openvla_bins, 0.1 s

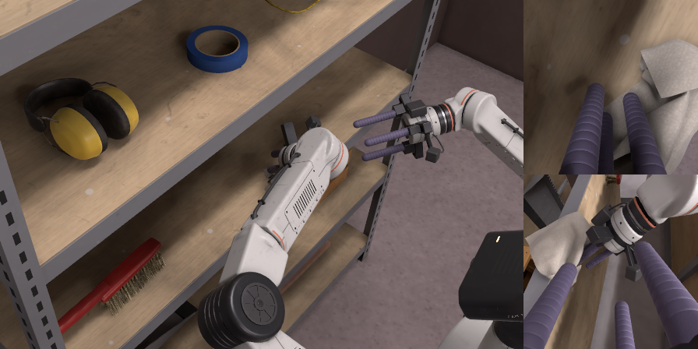R 220 -71 1416, -96 28 -5, 8 10 -99, 69. L 36 -26 1504, -32 5 94, 92 26 30, 25. Camera 1888, 6 -69 -72

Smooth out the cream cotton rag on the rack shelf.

128 128 128 128 128 128 153 137 129 128 126 130 128 57
